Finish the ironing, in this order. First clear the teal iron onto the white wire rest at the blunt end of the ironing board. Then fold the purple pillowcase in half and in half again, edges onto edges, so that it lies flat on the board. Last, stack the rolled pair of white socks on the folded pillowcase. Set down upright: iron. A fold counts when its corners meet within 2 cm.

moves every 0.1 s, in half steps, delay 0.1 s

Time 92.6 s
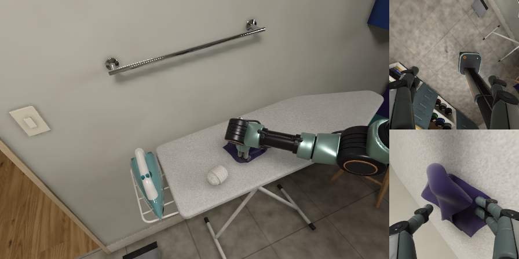C542 R536674412528582550459557429080t500451646i512548647m488548646e589614345 L493572209500600500539500592126t500575645i512426647m488426647e532499142

R518496525
R519494528
R519492528
R519488526497500501500
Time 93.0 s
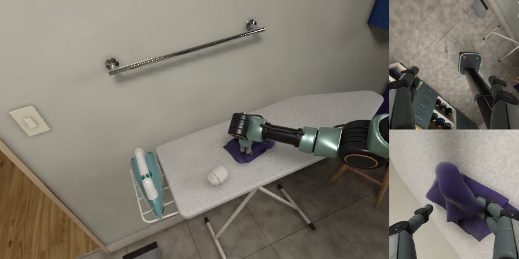C542 R539673418528582550459557429080t500451646i512548647m488548646e591612349 L493572209500600500539500592126t500575645i512426647m488426647e532499142

R519484526
R519480528497500503500
R519480528497500503500
R519482526495500502500
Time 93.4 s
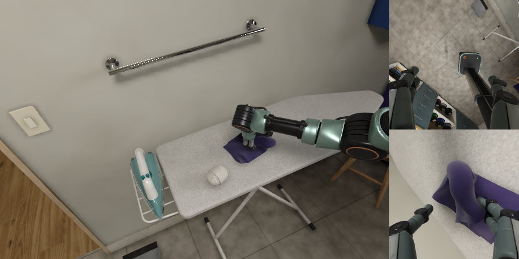C542 R543671423527583548459556428080t500451646i512548647m488548647e594610353 L493572209500600500539500592126t500575645i512426647m488426647e532499142

R519484526494500504500
R521482526494500504500
R521482526492500503500
R519484526491500505500
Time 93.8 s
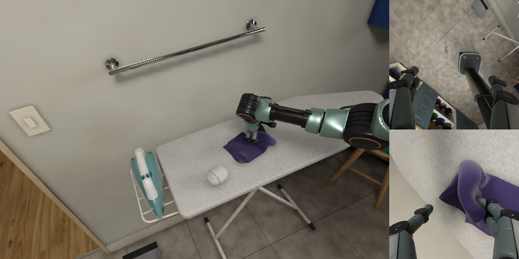C542 R546668428525585546458552426080t500451646i512548647m488548647e598607359 L493572209500600500539500592126t500575645i512426647m488426647e532499142

R518486523493500506500
R513490514
hold
hold
